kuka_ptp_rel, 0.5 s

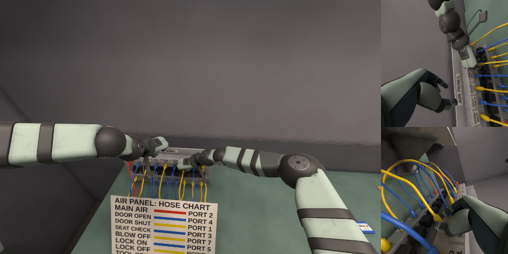R joints 102 10 58 81 13 -11 -106, 551 94 1029, 33 14 -93, -7 99 12, 4, tips 13 27 104, 14 48 106, 6 38 53, -9 37 47. L joints 155 36 41 128 43 11 -54, 498 180 1204, 35 32 -88, -77 63 -8, 17, tips 12 -19 105, 13 -60 105, 5 -36 62, -8 -34 55. Torso joints 847. Base. Camera 143 11 1598, 81 9 -58, 11 -99 0

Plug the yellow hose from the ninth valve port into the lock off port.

R: PTP_REL {A1 -0.09, A2 -0.23, A3 -0.05, A4 -0.74, A5 -0.04, A6 -0.51, A7 -0.05}
R: GRIP(0.0)
L: GRIP(17.5)
